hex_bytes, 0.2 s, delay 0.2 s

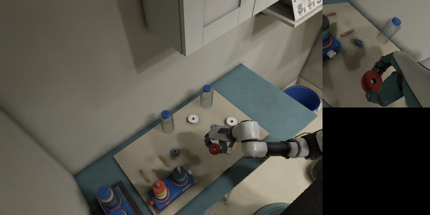R 120 999 510, -7 99 -8, -77 0 64, 42, tips 15 15 124, 23 73 125, 6 72 125, -10 40 61, -21 40 55. Base. Camera 1965, -9 80 60, 99 12 0

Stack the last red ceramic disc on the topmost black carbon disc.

9DC8CB733800800800B7780080080080080080080080080080180A7F1800800800800800800
